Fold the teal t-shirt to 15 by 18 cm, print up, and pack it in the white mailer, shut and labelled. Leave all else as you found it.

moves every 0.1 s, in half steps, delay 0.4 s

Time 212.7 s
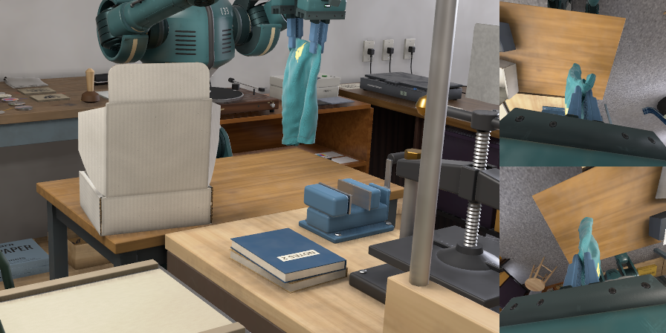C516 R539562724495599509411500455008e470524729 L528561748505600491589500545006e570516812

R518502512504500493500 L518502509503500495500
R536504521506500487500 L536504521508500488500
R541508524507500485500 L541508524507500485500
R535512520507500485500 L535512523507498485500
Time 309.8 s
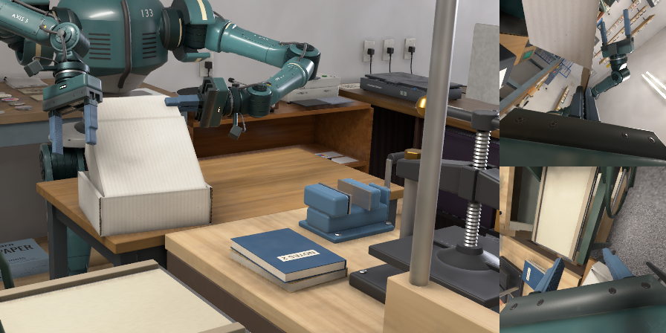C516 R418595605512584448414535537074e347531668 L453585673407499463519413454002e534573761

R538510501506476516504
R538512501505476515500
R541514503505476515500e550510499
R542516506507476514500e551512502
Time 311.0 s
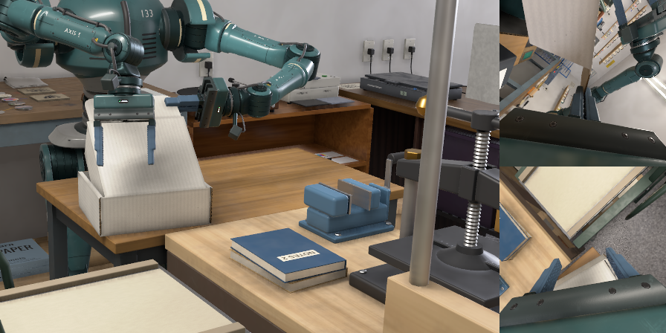C516 R443604607506594466401503488084e378540667 L453585673407499463519413454002e534573761

R545526527512476503500
R529516519506484502500
R510504507502494501503
hold
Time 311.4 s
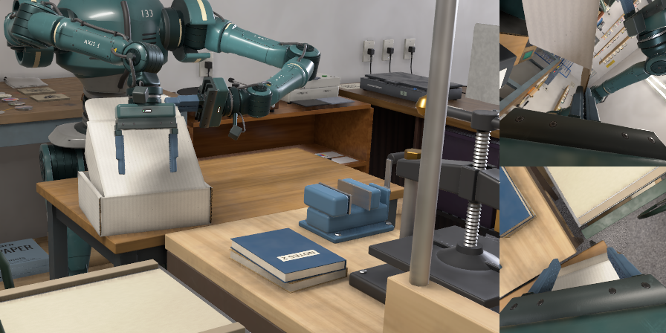C516 R453609612508597476405500470088e388547669 L453585673407499463519413454002e534573761

hold
hold
R498500499
hold
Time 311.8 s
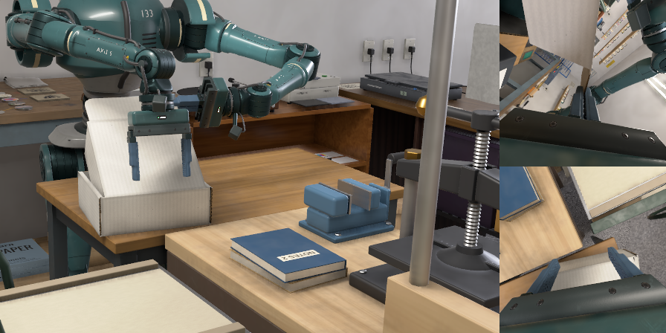C516 R457611615508598479407500463091e393550670 L453585673407499463519413454002e534573761

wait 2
R502514504500500500503
R503530507500500500506e500508500
R505536508500498500500e502508501
R505532508500498500503
R503528507
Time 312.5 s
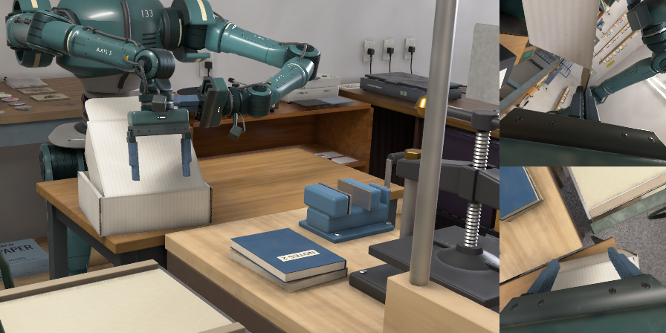C516 R457611615508597479407500463091e392550670 L453585673407499463519413454002e534573761

R501524506500498500500
R501520506
R501520506
R501518506
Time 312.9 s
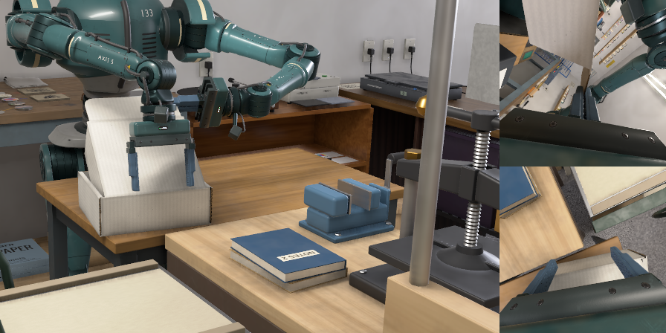C516 R458618616508597479407500462100e393552670 L453585673407499463519413454002e534573761

R501516506
R499514504
R499512502
R499506502
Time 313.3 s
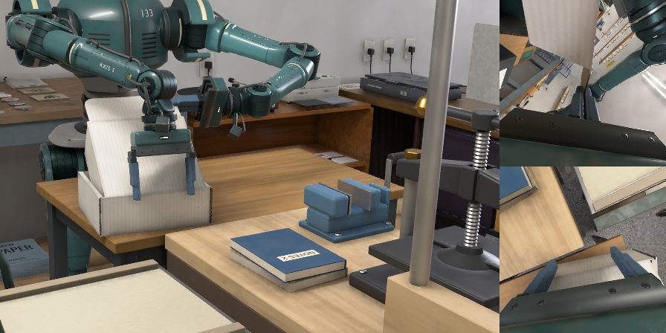C516 R458623617509597479408500461100e393554670 L453585673407499463519413454002e534573761

hold
hold
hold
R499500502
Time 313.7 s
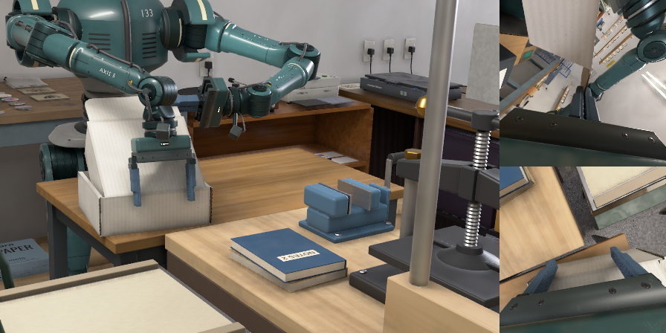C516 R458625618509597479408500461100e392555670 L453585673407499463519413454002e534573761

R498502503
R498502503
R499500504
L499506502492500495500
L498510503482498491500
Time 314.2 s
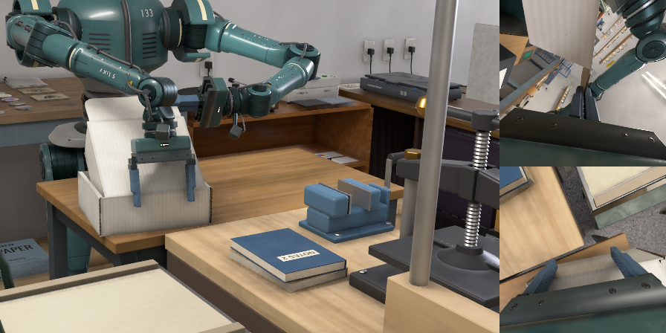C516 R458625619509597479408500461100e392555670 L453585673407499463519413454002e534573761

L497512505477498488500
L497514505477498488500
R500502500 L499514504477498488500
L499514504476498489500
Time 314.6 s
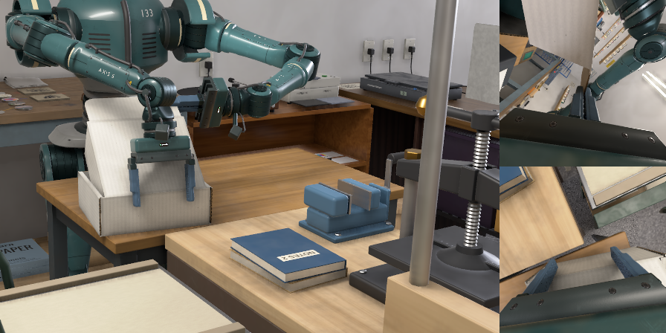C516 R458626619509597479408500461100e391555669 L453585673407499463518411458002e534574762

L499512502476500489500
L499512502476500489500
L499512502474500488500
L499512502474500488500
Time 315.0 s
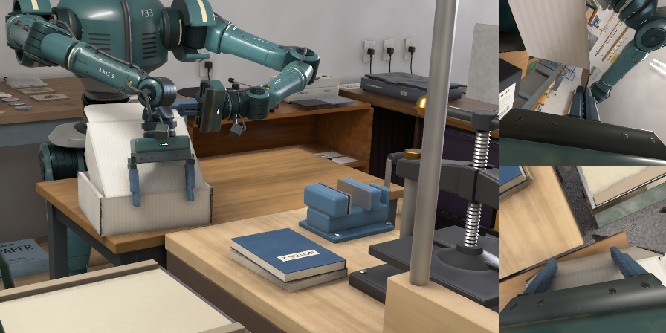C516 R458626619509597479408500461100e391555669 L453588674408499462511404475002e534577763

L499512502476500489500
L499512502478500490500
L500508500484500495500
hold
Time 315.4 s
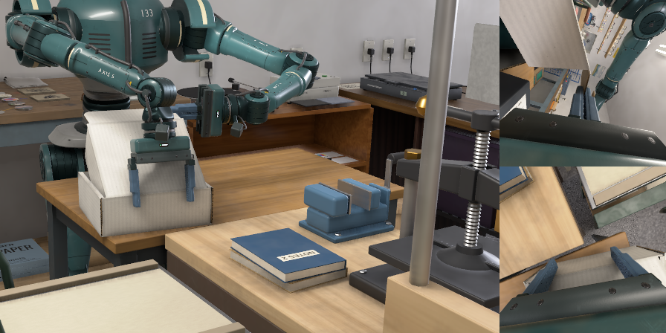C516 R458626619509597479408500461100e391555669 L452591675408500462503400492002e533580764

hold
hold
L500504500489500495500
L500508500479500491500
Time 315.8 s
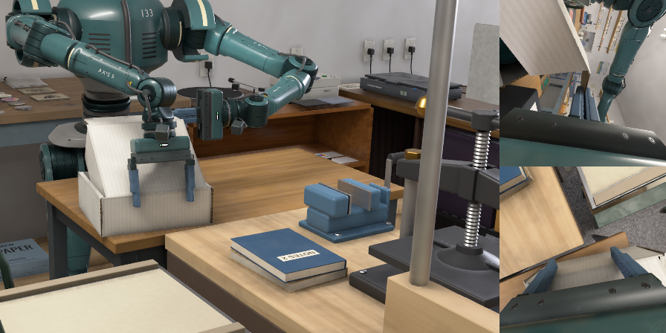C516 R458626619509597479408500461100e391555669 L452593675408500462498400505002e533582765

L501510498475500491500e497508501
L501510498475500491500
L499510497475500491500
L499512497475500491500
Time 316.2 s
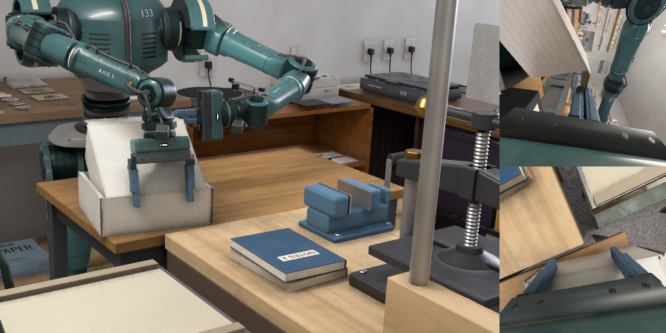C516 R458626619509597479408500461100e391555669 L452593675408500462495401512002e532583765

L502512497475500491500
L502510497475500491500
L502510494475500491500
L502510494475500491500
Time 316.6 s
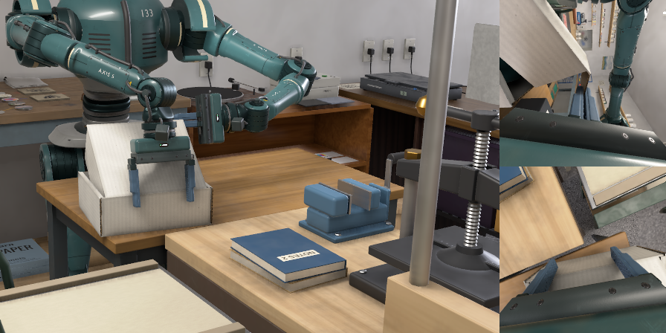C516 R458626619509597479408500461100e391555669 L453596674407500462488405529002e532585765

L502510494475498491500
L501508496478498493500
L502506497486500496500
L501502498493500500500
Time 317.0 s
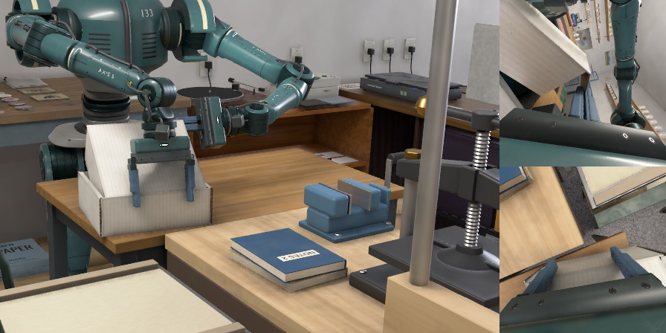C516 R458626619509597479408500461100e391555669 L453598674407501462481413545002e530587764

hold
hold
L501502496489498498500
L502506494480498494500
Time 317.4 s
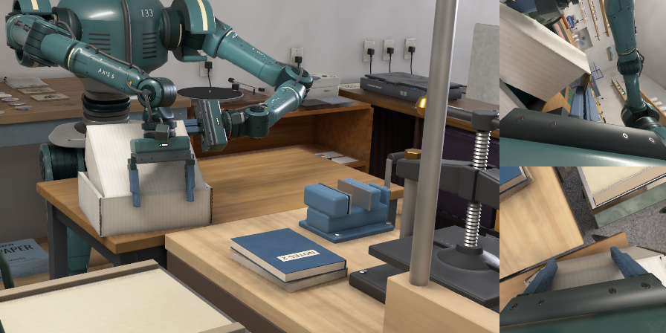C516 R458626619509597479408500461100e391555669 L453599673407501462477419554002e530589764

L503506492477500492500
L503508492477500492500
L503508492476500494500
L503508492476500494500
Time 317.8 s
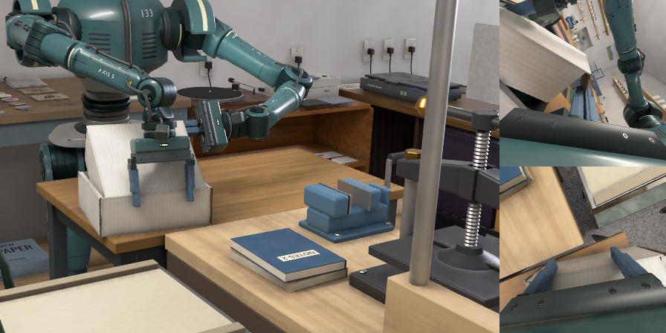C516 R458626619509597479408500461100e391555669 L453600673408501462475423559002e529590764

L503506492476500494500
L502504489478500493500
L500504493485500497500
L499502497
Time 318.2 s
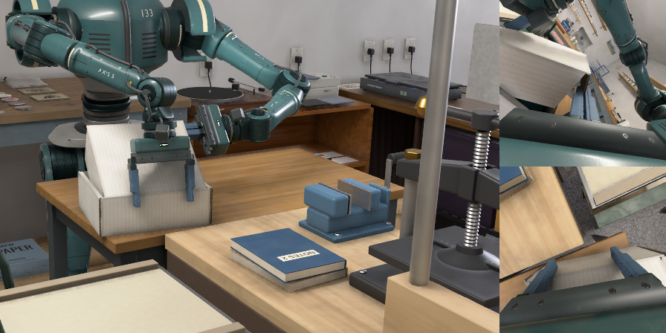C516 R458626619509597479408500461100e391555669 L454601671407501462470437571002e528592764

hold
hold
L499496502512498508500
L497494505521498511500
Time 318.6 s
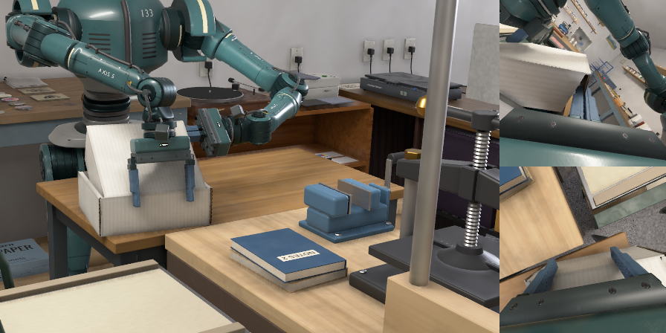C516 R458626619509597479408500461100e391555669 L454602670407501462468446578002e527593763

L496490507526500515500
L496490507528500516510
L496490507530500517506
L497490508531498515509e509484504
L497490508530498512500e512480503
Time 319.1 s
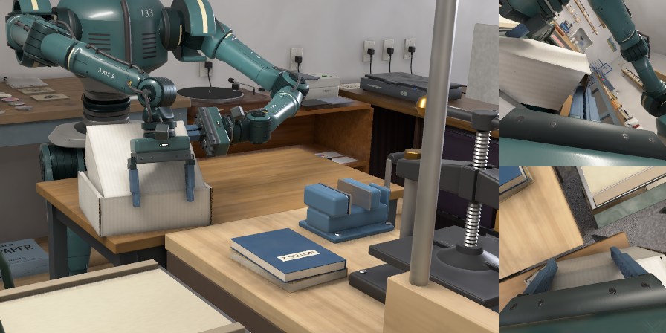C516 R458626619509597479408500461100e391555669 L454601671408501462470437571002e528592764

L497488508528500511518
R500500500 L498490506526500512500
L499490504522500510500
L503494507519500508500
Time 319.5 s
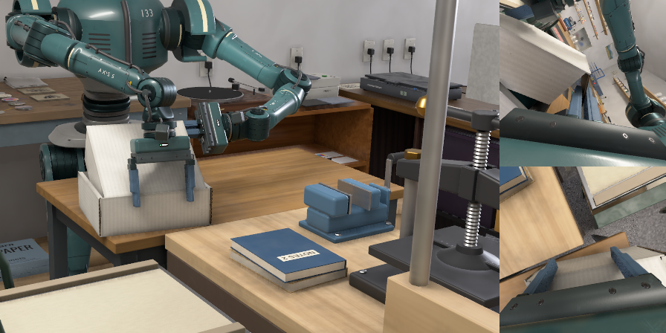C516 R458626619509597479408500461100e391555669 L453599673408500461477420555013e530589765

L509494508515500507500
L523496512
L534498517
L538500518
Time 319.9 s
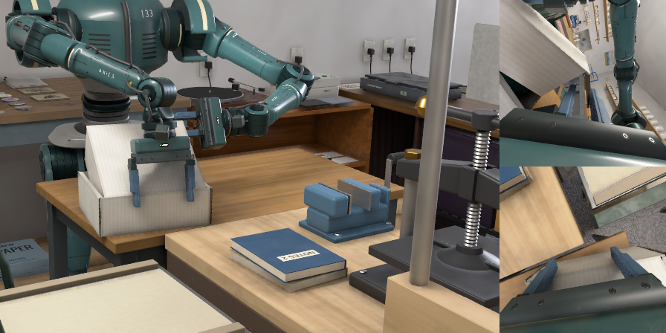C516 R458626619509597479408500461100e391555669 L453597674408500461484409539026e531586765

L535500516
L527502510
L517502506498502499509
L511500502487504491500
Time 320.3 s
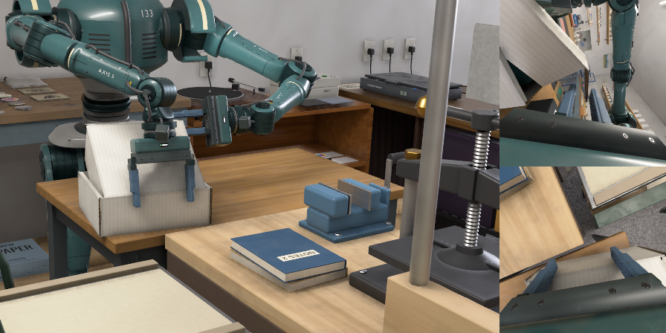C516 R458626619509597479408500461100e391555669 L459596677408500461486407535026e533585770

L507500497475504484516
L502498497468504479500
L502498494466506478509
L503496492468506479500
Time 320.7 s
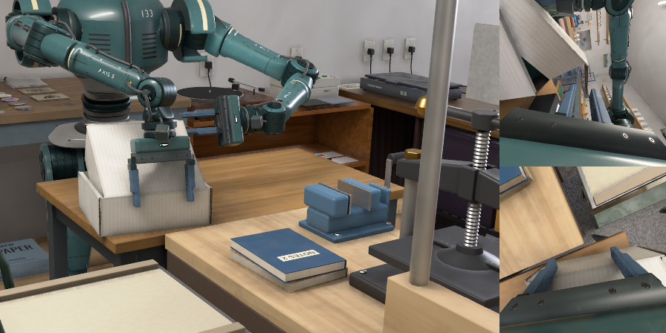C516 R458626619509597479408500461100e391555669 L464597679407500462485408536033e534584772

L504494491468506479510
L505494489468506479500e502486487
L504492486466506478509e500488486
L504490486468504479500
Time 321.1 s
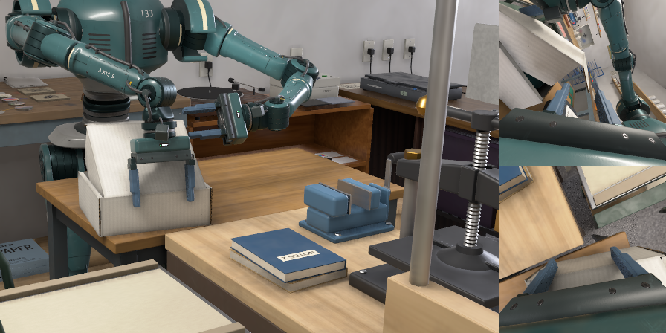C516 R458626619509597479408500461100e391555669 L464596678406505465474422557053e534584770

L505490484468504479510
L506490483468506479500
L505490482468506479510
L506488480468506479500
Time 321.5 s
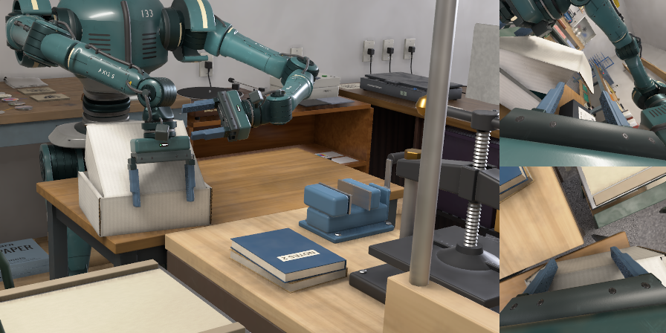C516 R458626619509597479408500461100e391555669 L465595675406511467466443575071e533582767

L503486481470504480500
L502492487480502487500
L501498496
hold
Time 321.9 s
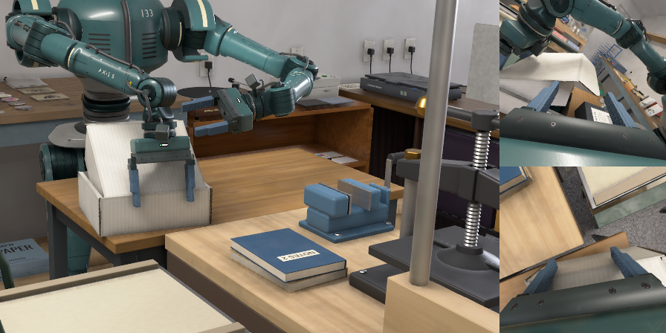C516 R458626619509597479408500461100e391555669 L466592672407517467463468587090e533581764

hold
L487500494500500500497
L472500489500500500496
L464500486
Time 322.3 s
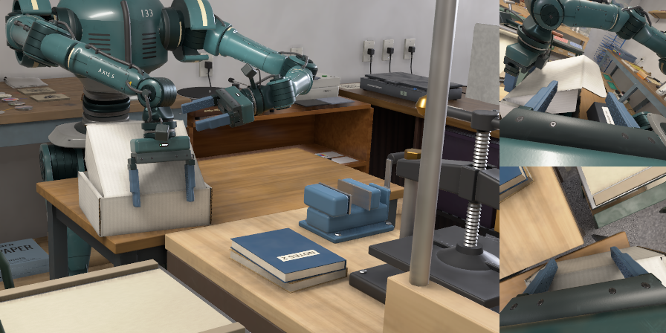C516 R458626619509597479408500461100e391555669 L467591670408520466462482591090e532581763

L467500485
L468502486
L470502488498500499500
L473502490
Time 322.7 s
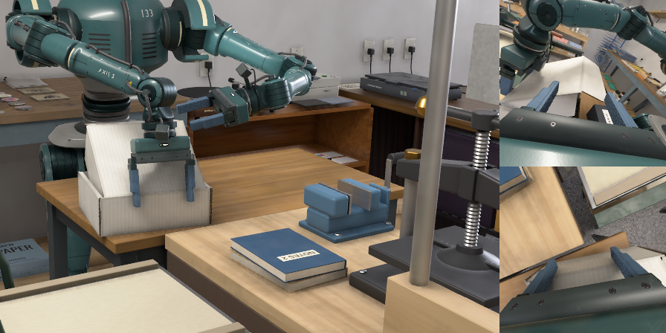C516 R458626619509597479408500461100e391555669 L462591668408520466462482591086e531581760

L476502489
L476504489e493500486
L475504491497500501500e493500486
L479504491
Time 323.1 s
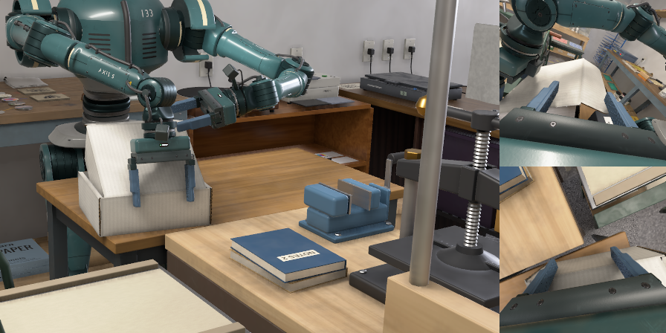C516 R458626619509597479408500461100e391555669 L455591665408521466462483591086e529582756

L481504492
L489504495
hold
hold
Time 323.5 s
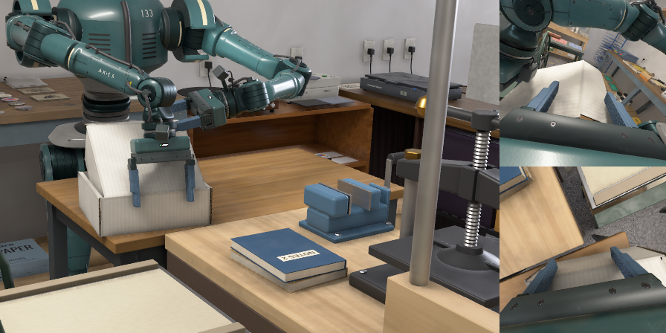C516 R458626619509597479408500461100e391555669 L450592663408520466462484591086e527582753

hold
hold
L500504500
L499510502498500499496
L499512502495500497500
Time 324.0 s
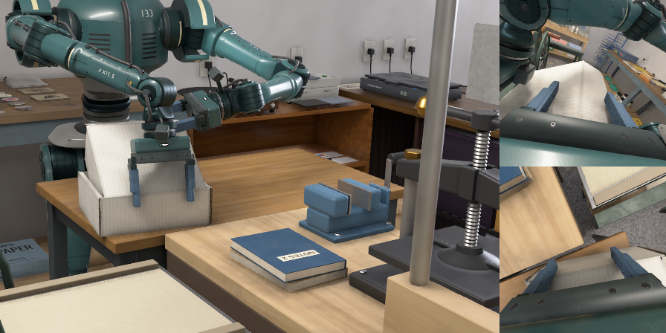C516 R458626619509597479408500461100e391555669 L449592662408520466462484591086e526583752

L499510502489500495495
L499508502485500493500
L499508502485500493500
L500508500485500493500
L500510500485500493495
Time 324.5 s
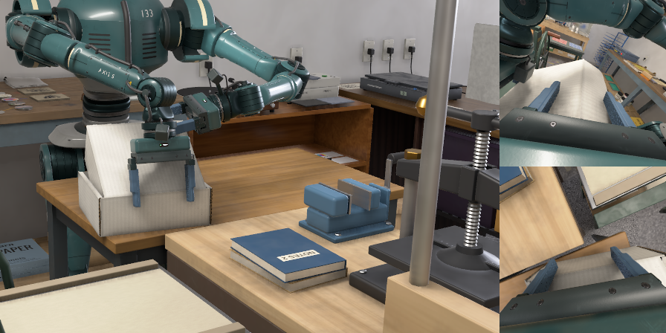C516 R458626619509597479408500461100e391555669 L449594663409520465462487592081e526584753

L500510500484500495500
L501508498483500494500
L501508498484500492500
L501508498485500493495
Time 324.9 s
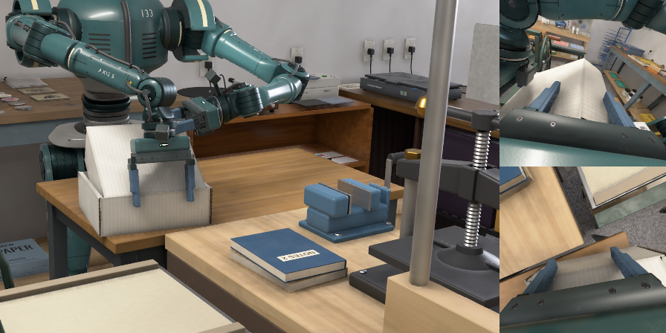C516 R458626619509597479408500461100e391555669 L448596663410521463462499592077e526585754

L501508498485500493500
L501508498485500493500
L501508498485500493500
L502508497485500493500
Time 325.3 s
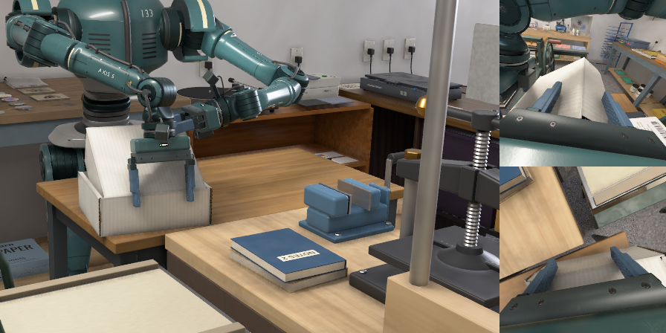C516 R458626619509597479408500461100e391555669 L448597663410520460462511592072e526588755

L502504497489500495500
L501502498497500498497
hold
hold
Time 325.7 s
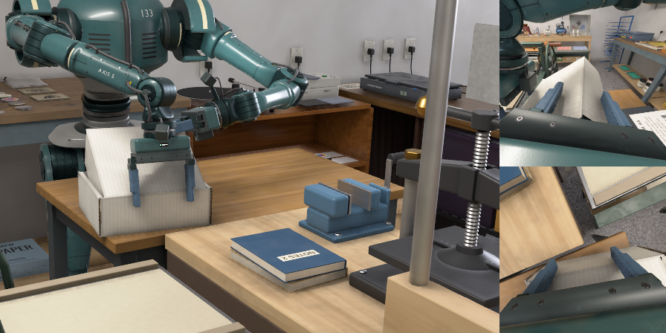C516 R458626619509597479408500461100e391555669 L448599663411520458463523590071e526589756

hold
hold
L501504498494498498500
L502506497487498494495
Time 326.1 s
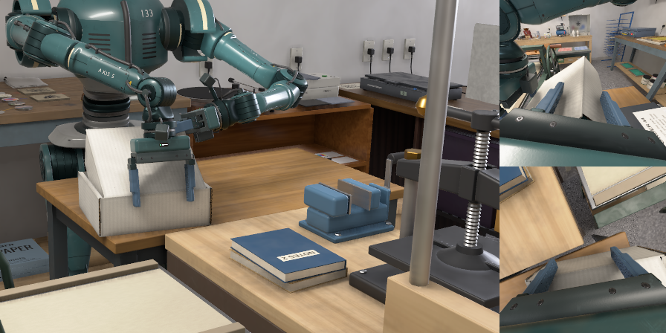C516 R458626619509597479408500461100e391555669 L448599663411520458463526589068e525590756

L502508497485500493500
L502506497485500493497
L502508497485500493500
L502506497484500495497
L503506495484500495500
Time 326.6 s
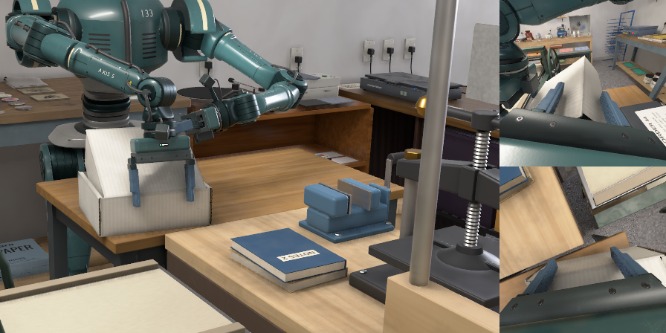C516 R458626619509597479408500461100e391555669 L449600663412520456464532588064e525591757

L503506495484498492497
L503506495484498492500
L502506497485500493500
hold
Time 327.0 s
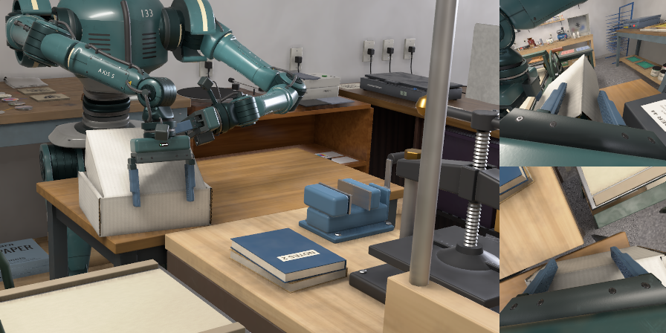C516 R458626619509597479408500461100e391555669 L449601662413518455466542584058e524593758

L502502497497498498500
L502502497
hold
L501502498
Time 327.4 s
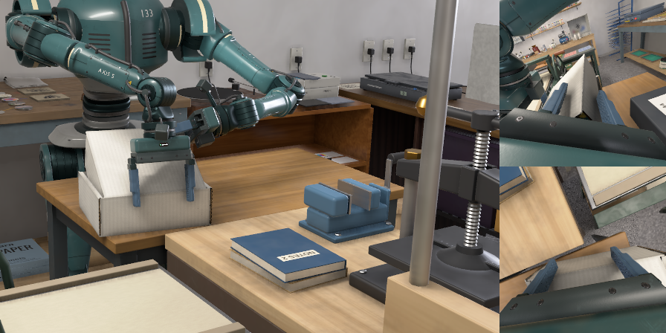C516 R458626619509597479408500461100e391555669 L449602662413517453468552579056e524595759

L500506500498500499500
L499510502495500497500
L499512502492500497500
L499514502491500496500
L499514502491498496500
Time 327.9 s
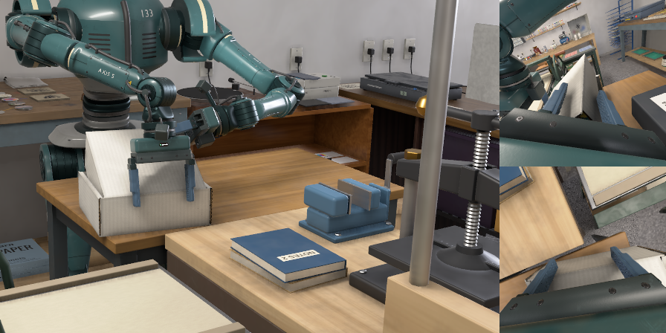C516 R458626619509597479408500461100e391555669 L449602662414517452467553578056e524595759

L499516504489498495500
L499516504489500495500
L498516503492500495500
L499514502493500496497
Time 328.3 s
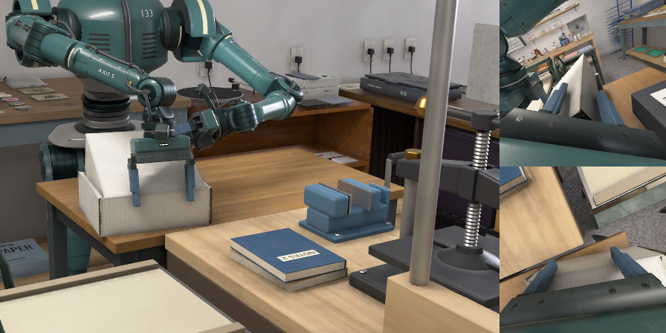C516 R458626619509597479408500461100e391555669 L449604663414516452469558575056e523597760

L499512502492500497496
L499512502494500498500
L499510502495500497500
L499508502497500498500
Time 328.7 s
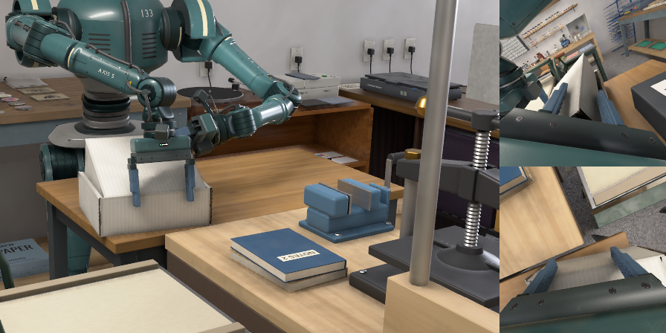C516 R458626619509597479408500461100e391555669 L448607664415516450471564571056e522600762

L500506500497500498503
L500504500
hold
hold
